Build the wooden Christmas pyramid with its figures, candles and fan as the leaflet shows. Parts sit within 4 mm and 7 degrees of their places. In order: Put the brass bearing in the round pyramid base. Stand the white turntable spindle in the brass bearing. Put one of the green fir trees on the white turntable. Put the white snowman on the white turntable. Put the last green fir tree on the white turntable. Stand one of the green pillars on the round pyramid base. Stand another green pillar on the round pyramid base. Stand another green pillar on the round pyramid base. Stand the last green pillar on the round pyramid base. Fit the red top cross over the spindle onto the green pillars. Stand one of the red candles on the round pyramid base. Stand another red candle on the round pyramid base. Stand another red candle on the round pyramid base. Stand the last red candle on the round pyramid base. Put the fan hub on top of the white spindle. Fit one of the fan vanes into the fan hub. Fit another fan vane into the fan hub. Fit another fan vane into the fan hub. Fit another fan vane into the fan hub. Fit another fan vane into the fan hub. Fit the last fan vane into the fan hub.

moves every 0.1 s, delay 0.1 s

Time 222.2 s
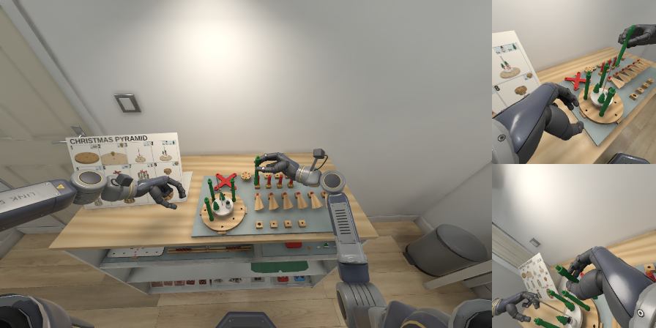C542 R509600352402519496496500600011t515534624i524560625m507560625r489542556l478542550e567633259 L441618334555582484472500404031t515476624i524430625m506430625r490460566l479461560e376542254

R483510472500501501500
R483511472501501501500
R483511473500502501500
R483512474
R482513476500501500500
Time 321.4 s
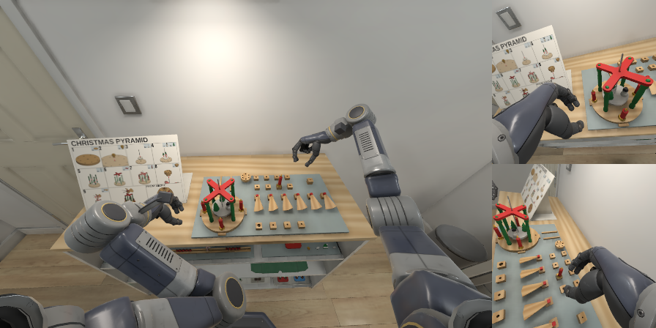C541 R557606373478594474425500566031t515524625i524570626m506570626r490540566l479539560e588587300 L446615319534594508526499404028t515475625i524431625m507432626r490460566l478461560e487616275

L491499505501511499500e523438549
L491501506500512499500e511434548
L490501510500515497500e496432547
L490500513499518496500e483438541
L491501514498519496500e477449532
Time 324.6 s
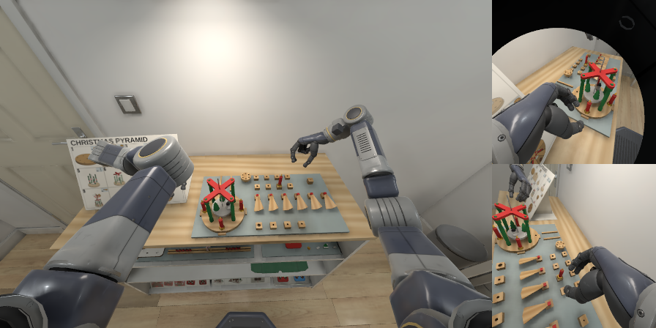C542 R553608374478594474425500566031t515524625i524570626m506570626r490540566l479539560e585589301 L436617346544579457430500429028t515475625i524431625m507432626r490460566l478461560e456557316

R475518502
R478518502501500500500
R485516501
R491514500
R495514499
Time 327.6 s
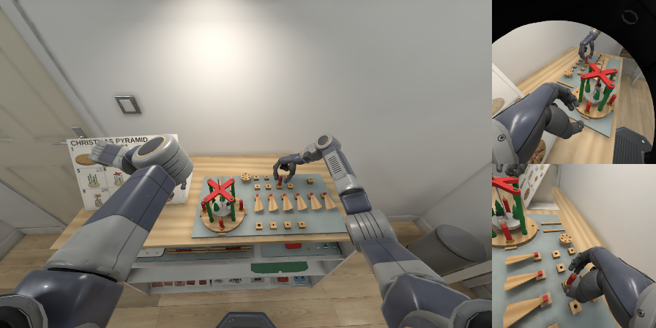C542 R539634376479594475425500566030t515524625i524570626m506569626r490540566l479539560e577601298 L436617346544579457430500429028t515475625i524431625m507432626r490460566l478461560e456557316

hold
hold
Rt500507500i500493500m500494500
hold
Rt500506500i500493500m500494500
Rt500506500i500493500m500494500
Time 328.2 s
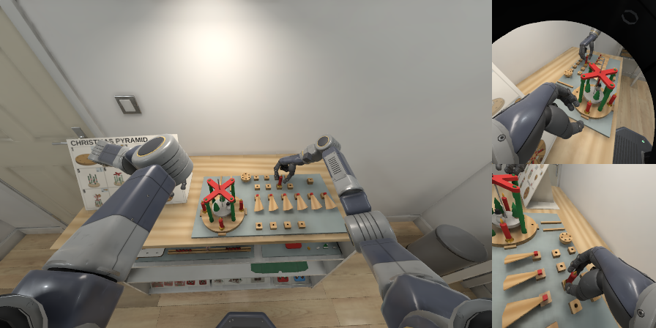C542 R539635376479595475425500566019t515530625i524564626m506564626r490540566l479539560e577602298 L436617346544579457430500429028t515475625i524431625m507432626r490460566l478461560e456557316

Rt500506500i500493500m500494500
Rt500506499i500493499m500494499
Rt500506499i500493499m500494499
Rt500504499i499497499m500498499
Rt501511497i498496499m499495498r500500498l500501498
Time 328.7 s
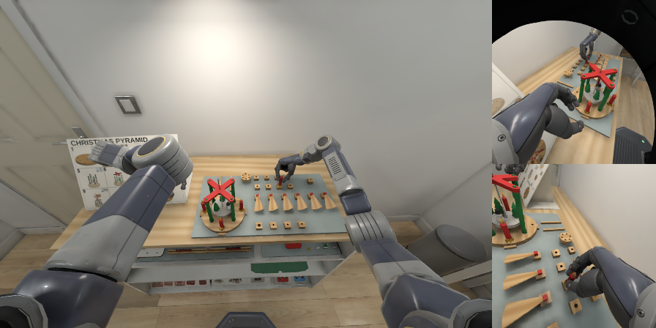C542 R539635376479595475425500566007t515535625i525555626m507558626r490540566l479539560e577602298 L436617346544579457430500429028t515475625i524431625m507432626r490460566l478461560e456557316

Rt502518493i498494497m499493496r500500497l500500497
Rt502519493i498492497m499491496l501500497
Rt502518493i498491496r500500497l501500497
Rm500490496r500500497
Rl500500498
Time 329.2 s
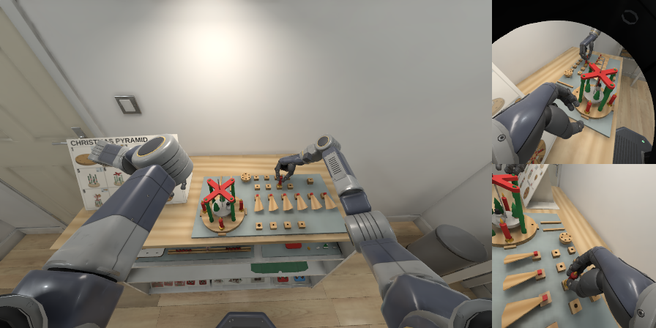C542 R539635376479595475425500566004t515537624i524555625m506558626r490540562l479539556e577602298 L436617346544579457430500429028t515475625i524431625m507432626r490460566l478461560e456557316

Rm500490495r500500497l500500498
hold
R499497498t501517494r500501497l500501498
R499495498
R500494498
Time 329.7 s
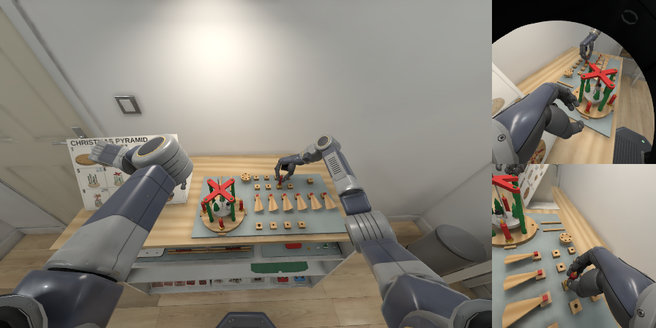C542 R539634376479595475425500566004t515537624i524555625m506558625r490540559l479540553e577602298 L436617346544579457430500429028t515475625i524431625m507432626r490460566l478461560e456557316

R500493498r500501498l500501499
R500493498
R500494499
R500495499
R500496498i498492498r500501499l500501499
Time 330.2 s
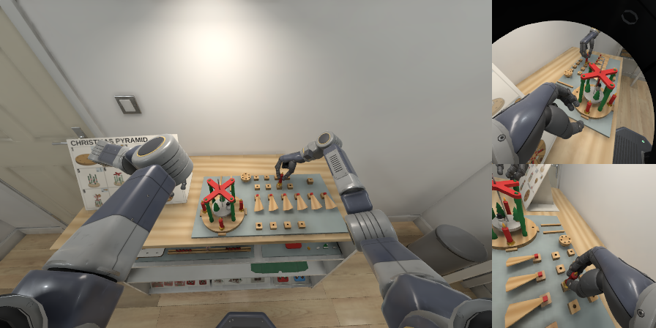C542 R539631376479595476425500566004t515537624i524555625m506558625r490541557l478541552e578601299 L436617346544579457430500429028t515475625i524431625m507432626r490460566l478461560e456557316

hold
hold
hold
R499494499
R497488499
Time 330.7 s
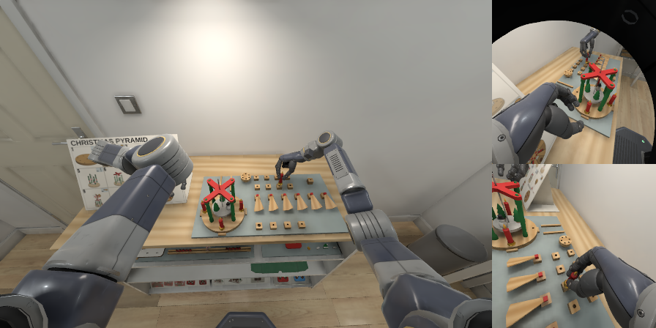C542 R539630376479594475425500566004t515537624i523554626m506558625r490542556l478542551e578600299 L436617346544579457430500429028t515475625i524431625m507432626r490460566l478461560e456557316

R492483499500499500500
R486482499500498499500e498490508
R475487500501496499500
R465493501501495500500
R460496501501494499500
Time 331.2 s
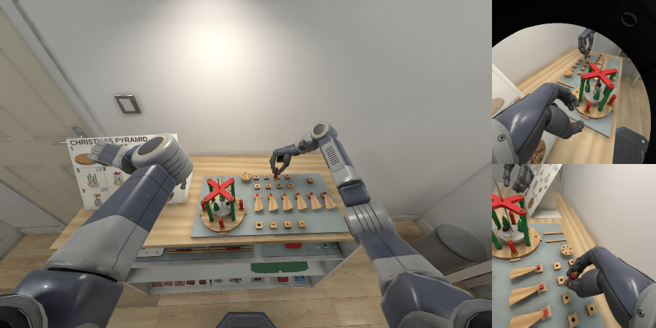C542 R528622377481595475421500561004t515537624i523554626m506558625r490542556l478542551e574596303 L436616346544579457430500429028t515475625i524431625m507432626r490460566l478461560e456557316

R460495500501494499500
R461496499501494499500
R462497498502493499500
R462498497502492500500
R462500496502491500500
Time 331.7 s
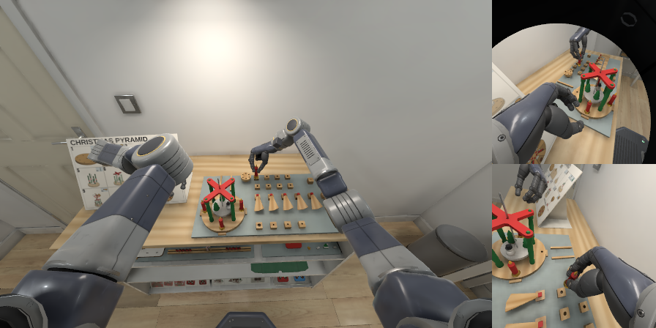C542 R509621377486596475414501551004t515537624i523554626m506558625r490542556l478542551e565593307 L437616346544579457430500429028t515475625i524431625m507432626r490460566l478461560e456557316

R462501493503490499500
R462503490503490499500
R463503490503490499500e477489504
R465502490503490499500
R467502485502489500500
